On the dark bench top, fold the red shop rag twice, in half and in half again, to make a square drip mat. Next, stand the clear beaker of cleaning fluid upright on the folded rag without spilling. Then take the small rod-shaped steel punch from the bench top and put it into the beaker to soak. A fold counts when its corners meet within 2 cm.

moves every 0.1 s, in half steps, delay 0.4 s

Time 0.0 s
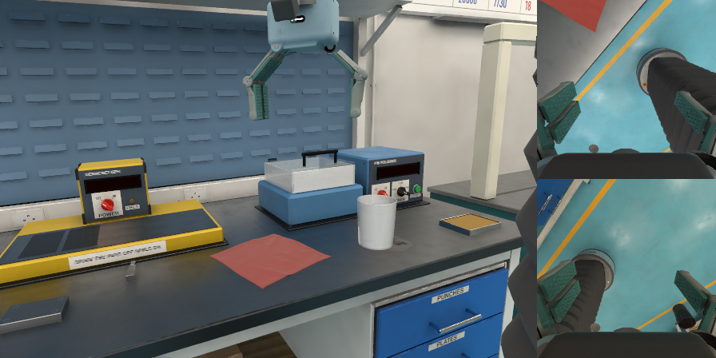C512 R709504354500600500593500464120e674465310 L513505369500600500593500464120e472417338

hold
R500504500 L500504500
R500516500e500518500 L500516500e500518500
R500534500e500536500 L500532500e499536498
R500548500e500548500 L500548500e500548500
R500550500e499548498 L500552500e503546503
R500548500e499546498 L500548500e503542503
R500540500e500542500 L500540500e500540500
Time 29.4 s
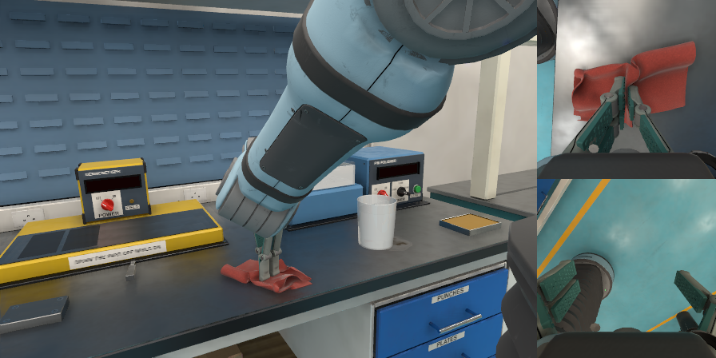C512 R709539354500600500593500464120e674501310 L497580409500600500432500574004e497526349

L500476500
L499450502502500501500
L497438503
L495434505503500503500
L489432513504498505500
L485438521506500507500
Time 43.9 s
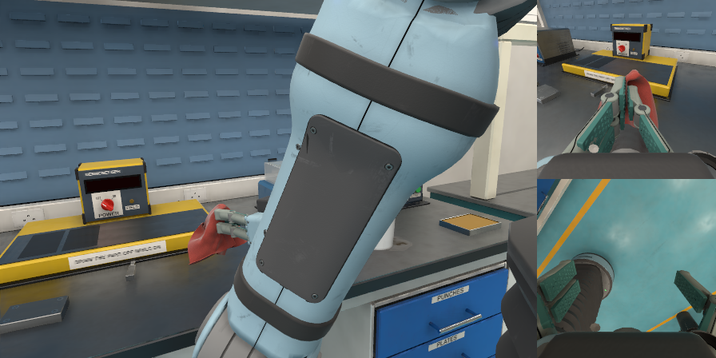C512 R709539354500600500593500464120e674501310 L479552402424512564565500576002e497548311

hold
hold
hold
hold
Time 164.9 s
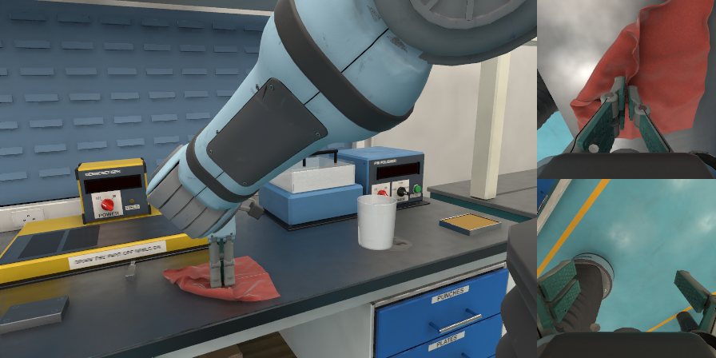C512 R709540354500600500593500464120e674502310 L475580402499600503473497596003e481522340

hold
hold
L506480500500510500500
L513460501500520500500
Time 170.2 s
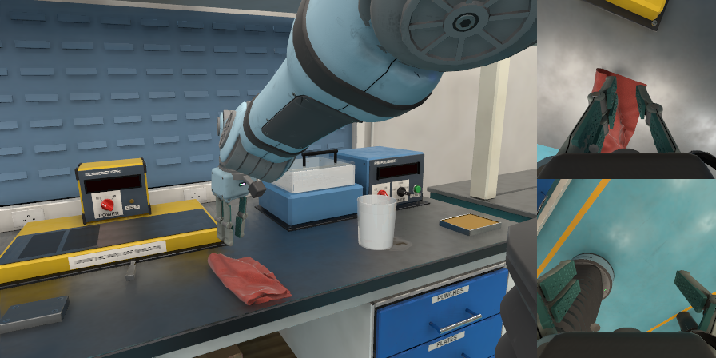C512 R709540355500600500593500464120e674502310 L479567426489598516572497569026e498512358

L516530512
L507530504
L499526498
L494520493
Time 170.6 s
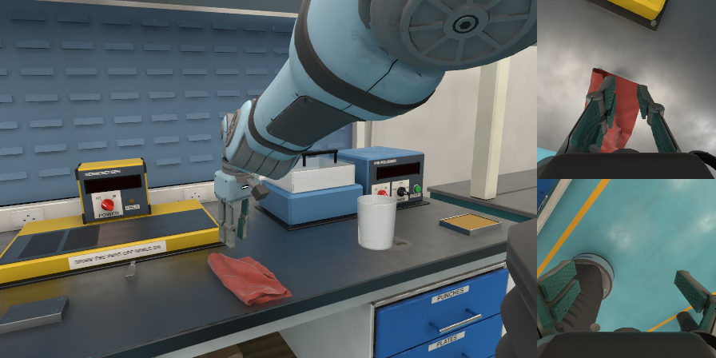C512 R709540354500600500593500464120e674502310 L480569428488598516570497571029e499511359

L486512485
L482506480
L481502476
L480500474
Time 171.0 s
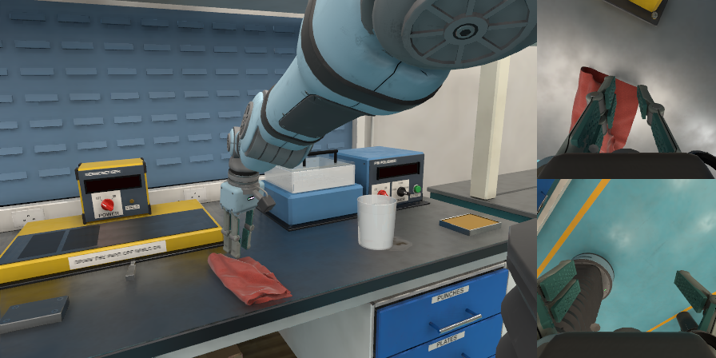C512 R709540354500600500593500464120e674502310 L481575428488598515569497572029e504508362

L480502474
L481504476
L487502485
hold
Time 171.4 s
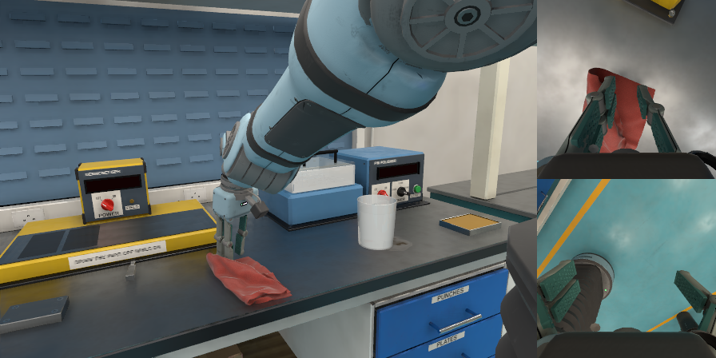C512 R709540354500600500593500464120e674502310 L478577424487598516569497572029e499515357

hold
hold
L504494507499486498500
L507488510497472497500
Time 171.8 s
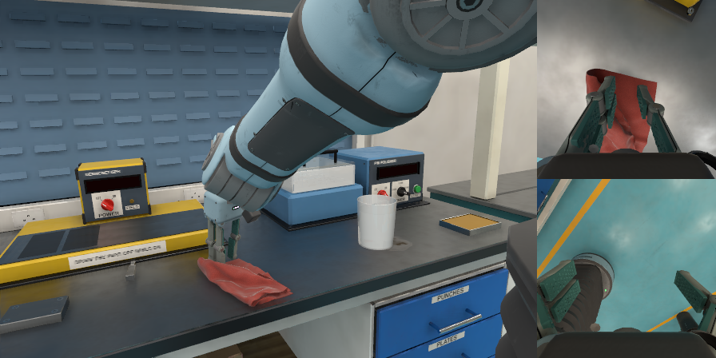C512 R709540354500600500593500464120e674502310 L474577420488598516569497572029e493519352

L507486504496468495500
L501488498496468495500
L495494489497474497500
L490502480498482499500
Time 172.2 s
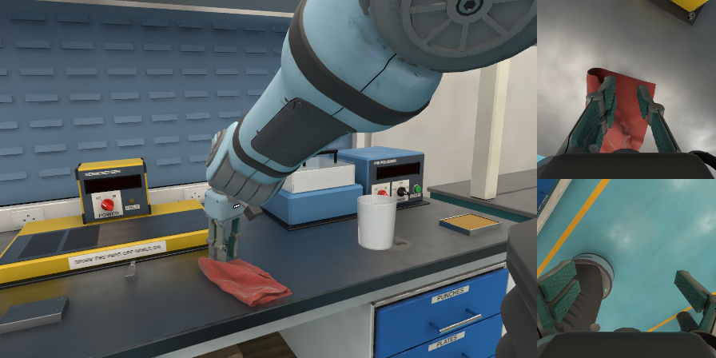C512 R709540354500600500593500464120e674502310 L475576421488598514563497577029e494518353

L488506478499490498500
L488510478
L493512481
L494514485
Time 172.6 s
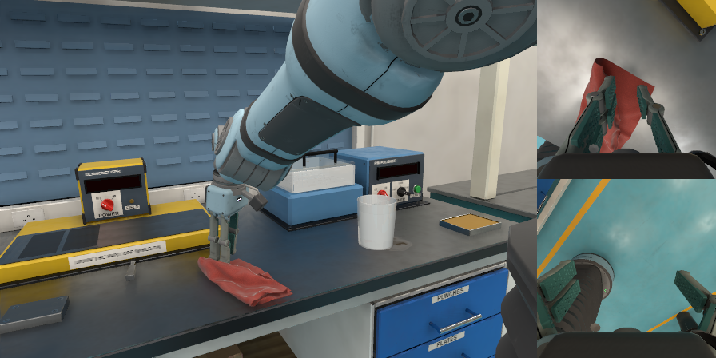C512 R709540355500600500593500464120e674502310 L475574420488599509545497589029e496514357

L495514489
L498510494
L499506496
hold
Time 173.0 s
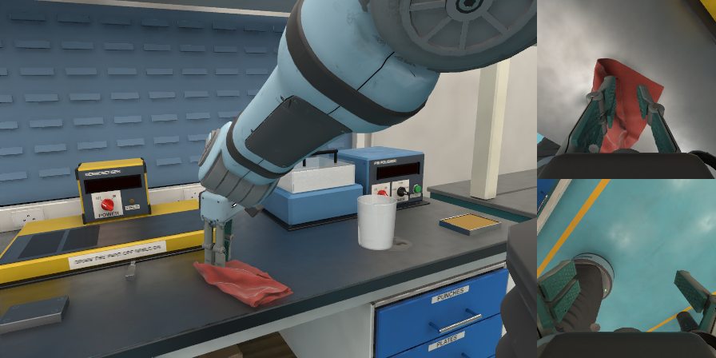C512 R709540354500600500593500464120e674502310 L473577416489599509543497590029e492518352

hold
hold
L499502504488500510500
L501504504476500517500
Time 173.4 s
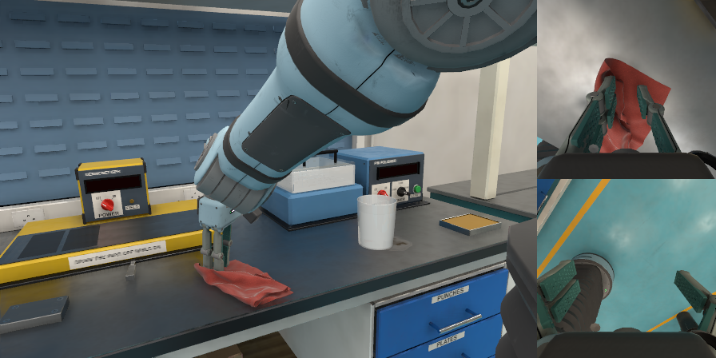C512 R709540354500600500593500464120e674502310 L472579414489599509543497590029e491519351

L507500502480500512500
L507498502493502506508
L499500498501500502500
L496502493504500499515
L493502491504500499500
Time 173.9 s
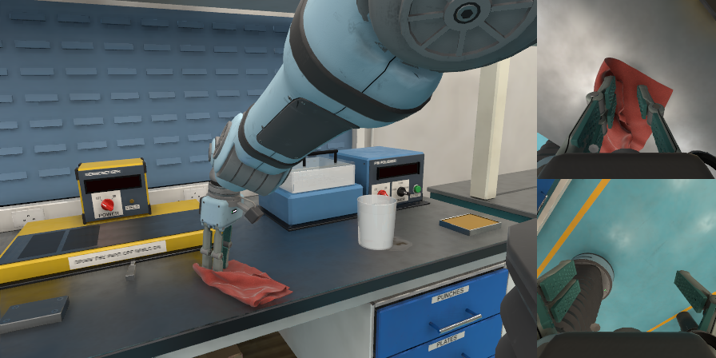C512 R709540354500600500593500464120e674502310 L472580415483599500542507590029e498513358

L495502491504500499506
L496502493
L498502492501500498507
L498502492
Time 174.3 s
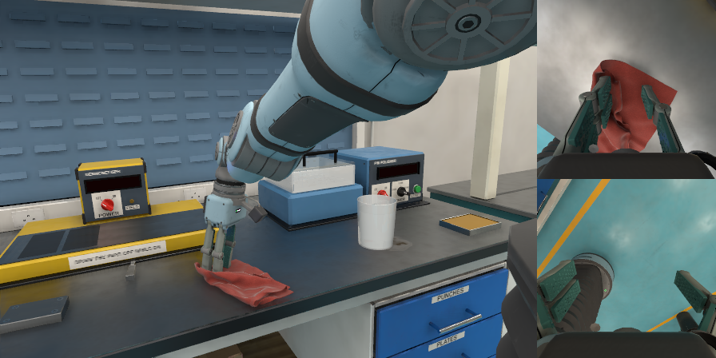C512 R709540354500600500593500464120e674502310 L472579414482598498543510590044e499513358

L496502493
L496502495
L499502496500500500500
hold
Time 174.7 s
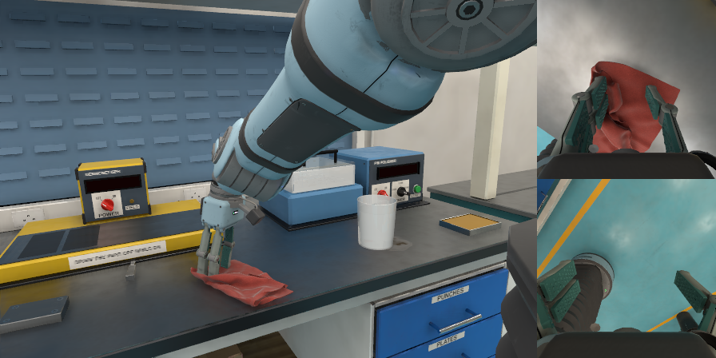C512 R709540354500600500593500464120e674502310 L472580413482598500543507590057e496517354

hold
L500500500501500498500
L498498499502500493490
L496498495503500495500
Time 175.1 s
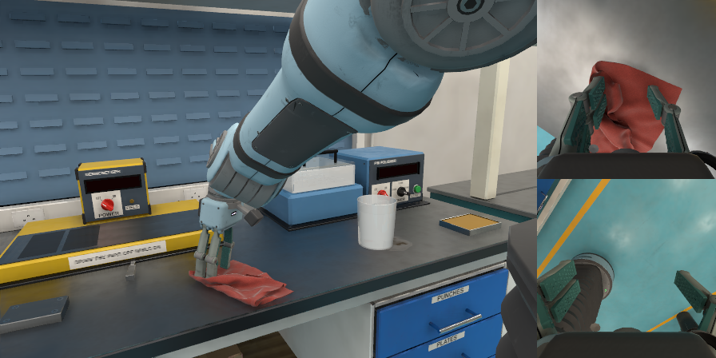C512 R709540354500600500593500464120e674502310 L471580412483599501543507590057e494518353

L495498491501500498490
L495498489500500500490
L495500489500500500490
L495500491500500500490
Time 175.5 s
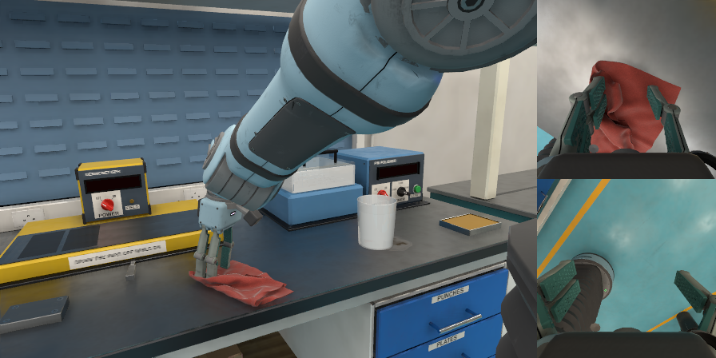C512 R709540354500600500593500464120e674502310 L471580412485599502543505590053e493518352

L495500491500500500490
L495500489500500500490
L495500489499500498490
L495502489499500498492
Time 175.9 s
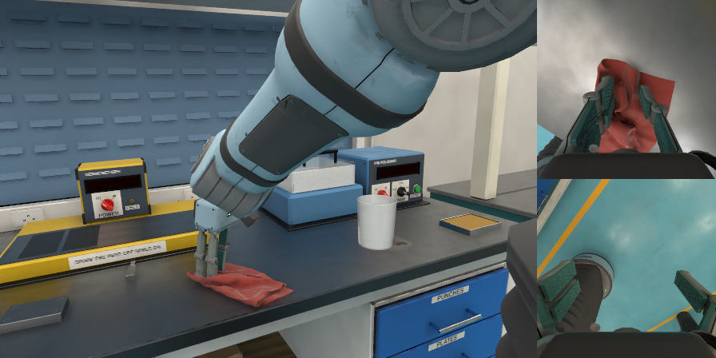C512 R709540354500600500593500464120e674502310 L470579410485599503543504590033e490520349

L495502491500500500494
L496502493
L498502492
L499500496
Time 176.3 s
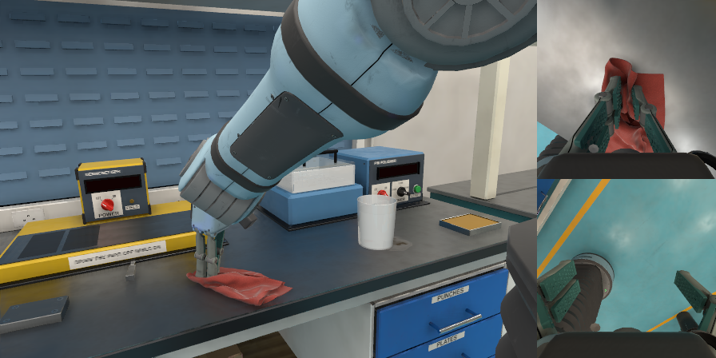C512 R709540354500600500593500464120e674502310 L469579408486599503543504590013e487521347

hold
hold
L501502502496500501505
L504502505492500502514
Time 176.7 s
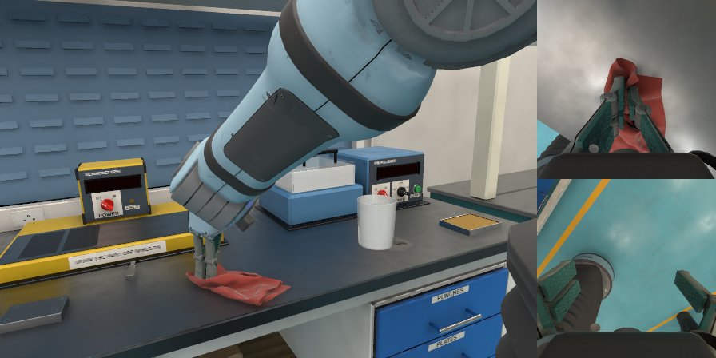C512 R709540354500600500593500464120e674502310 L468580406486599503543504590004e486521345

L504500507
L505500509499500502516
L505500511502500501500
L505502511504500499514
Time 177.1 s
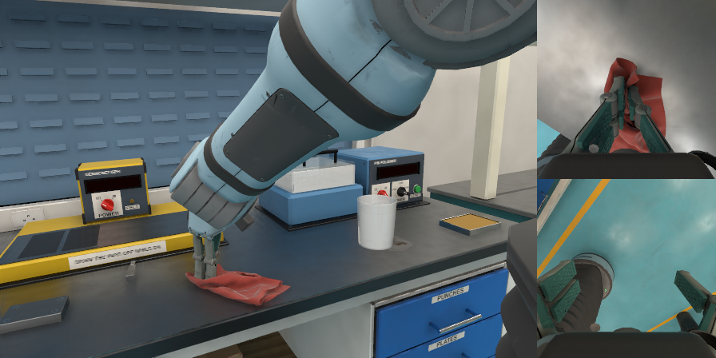C512 R709540354500600500593500464120e674502310 L468580406486599502543505590005e486521346

L505502511504500499500
L505502511502500499514
L503502512502500499500
L505502511502500499513
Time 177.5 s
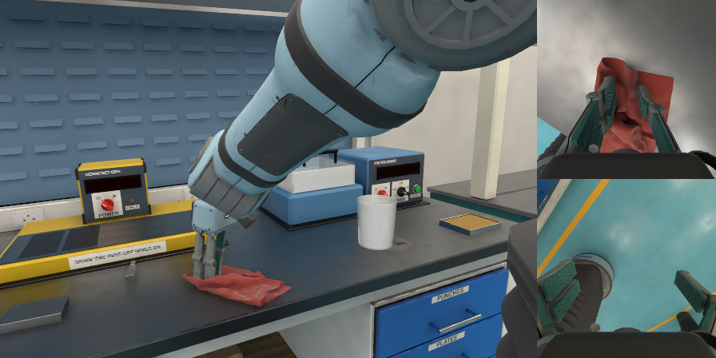C512 R709540354500600500593500464120e674502310 L469580408485599500543507590029e490520349

L505502511502500499500
L505504509502500499500
L502502506
L499502502502500499500
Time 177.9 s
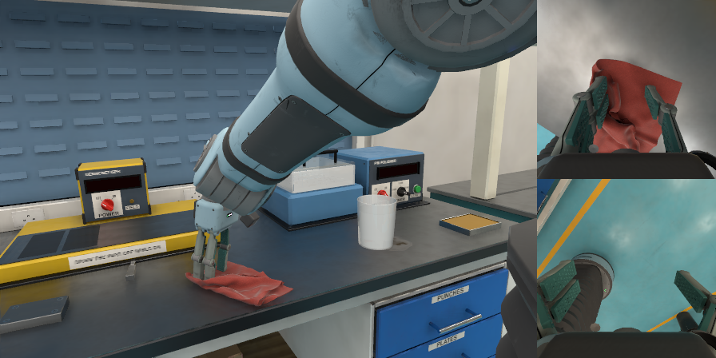C512 R709540354500600500593500464120e674502310 L470580410486599502543505590051e491519351

L498498501510500497500
L498494499517500493500
L499496496512500492500
hold
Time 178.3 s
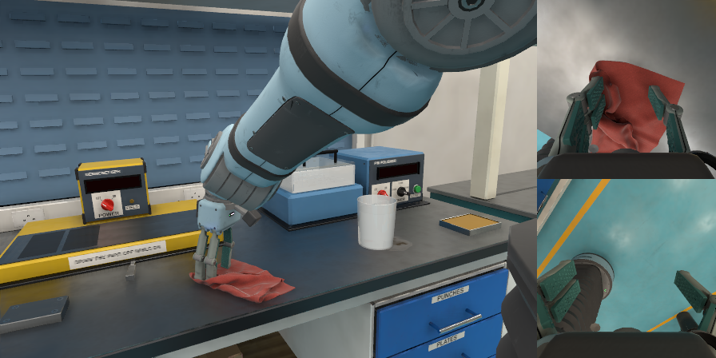C512 R709540354500600500593500464120e674502310 L471580412486599503543503590061e493518352

hold
hold
L498498501507500496500
L497496497512500492485
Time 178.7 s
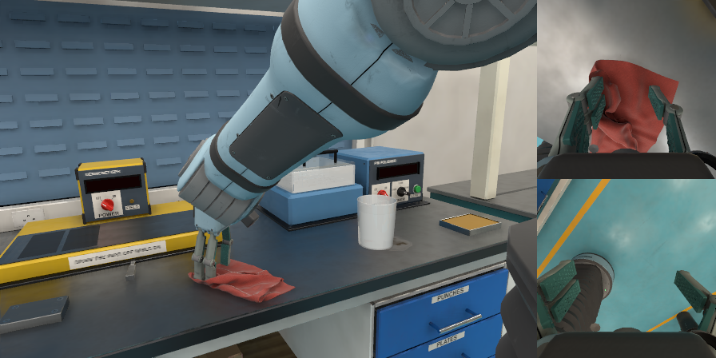C512 R709540354500600500593500464120e674502310 L471579412489599511543495590061e487521346

L495496489510500493500
L494496485507500496473
L494498485505500496500
L494500485501502498490
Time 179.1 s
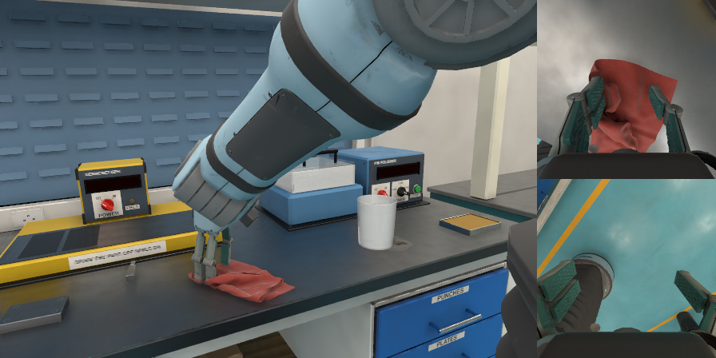C512 R710540355500600500593500464120e674502310 L471579412491599513542492590061e485521345

L495502489496502501500
L495504491490500503491
L495504491490500503500
L498502492493500504492
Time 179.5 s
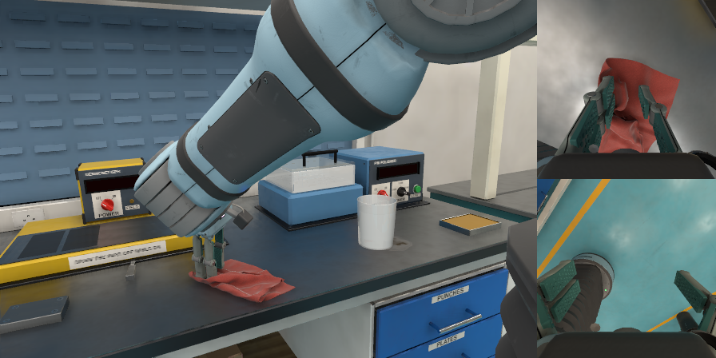C512 R709540354500600500593500464120e674502310 L470578409494598520542485589033e478521338

L498502492
L496502493
L496500493498500501495
L498500494496500501500
